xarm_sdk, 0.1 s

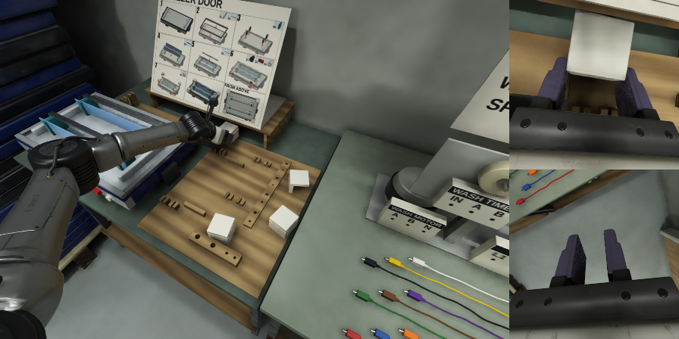R 303 -321 383, 39 0 -92, -1 -100 0, 25. L 629 610 47, 69 17 -70, 24 -97 0, 57. Base. Head 44 48. Camera 217 54 623, 48 46 -74, 69 -72 0
right.set_servo_cartesian([303.2, -320.8, 382.9, 179.9, -23.0, -0.3])
right.set_gripper_position(229)
left.set_servo_cartesian([628.8, 610.0, 46.8, -179.7, -45.4, 13.8])
left.set_gripper_position(517)
base.move(0.0, 0.0, 0.0)
head.move(43.6, 48.1)

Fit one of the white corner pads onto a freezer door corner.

right.set_servo_cartesian([303.3, -320.7, 383.0, 179.9, -23.0, -0.3])
left.set_servo_cartesian([614.4, 599.1, 50.8, -179.9, -45.3, 13.8])
left.set_gripper_position(431)
head.move(43.5, 48.1)
